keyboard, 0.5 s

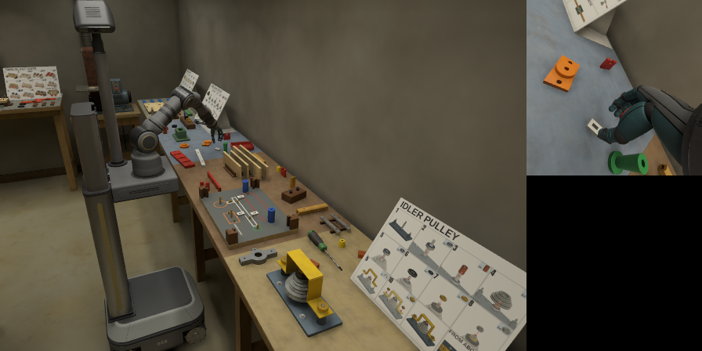R -264 700 1998, 0 100 0, 56 0 83, 34, tips 12 16 105, 18 62 105, 3 63 106. Base. Camera 765, 1 42 91, 100 -2 0

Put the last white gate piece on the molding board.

> f9 w1
